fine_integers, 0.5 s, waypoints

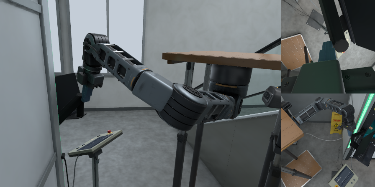R 694 -443 1338, 0 -33 -94, 0 -94 33, 0. Camera 1123 124 1558, -79 -55 -27, -58 81 4
69392,-44339,133763,28001,20,-56,0

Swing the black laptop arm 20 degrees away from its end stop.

69501,-45541,133807,27938,60,13,87
